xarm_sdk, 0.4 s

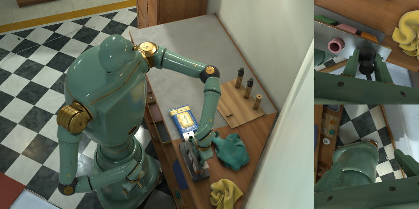R 300 -170 764, 0 0 -100, 0 -100 0, 110. L 506 83 948, 0 0 -100, 90 -43 0, 30. Base. Camera 873 -654 2423, -39 46 -79, 77 63 -2
right.set_servo_cartesian([300.5, -169.6, 763.6, 180.0, 0.1, 0.0])
right.set_gripper_position(850)
left.set_servo_cartesian([505.8, 82.9, 948.3, -179.7, 0.0, 64.8])
left.set_gripper_position(234)
base.move(0.0, 0.0, 0.0)

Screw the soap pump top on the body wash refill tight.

left.set_servo_cartesian([506.1, 81.6, 948.3, -180.1, 0.1, 33.4])
left.set_gripper_position(0)
base.move(0.0, -0.1, 0.0)
